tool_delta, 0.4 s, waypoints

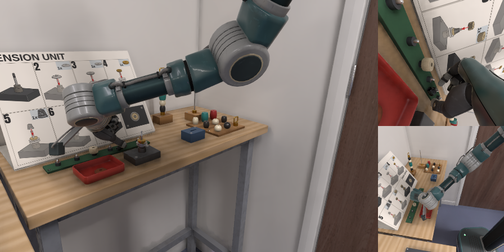R -192 271 667, 48 72 50, -67 -6 74, 16, tips 15 25 124, 15 69 126, 6 44 74, -10 40 66, -21 39 60. Base. Camera 1154, 1 31 95, 100 -2 0

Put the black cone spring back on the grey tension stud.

R507499513495501500499t500500500i500500500m500500500r500500500l500500500 B500500500
